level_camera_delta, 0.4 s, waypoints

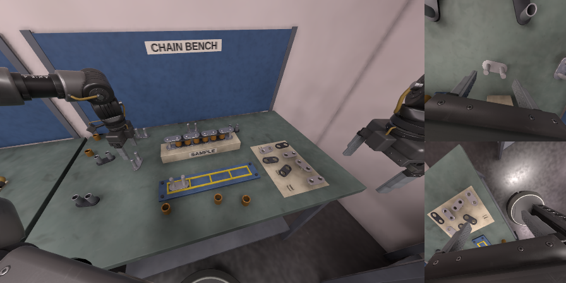R 406 301 238, 0 100 0, -3 0 -100, 110. L -361 436 445, 0 100 0, -4 0 100, 78. Base. Camera 532, 0 66 75, 100 0 0

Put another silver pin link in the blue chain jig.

R500500500 L503559499499501500500 B500500500
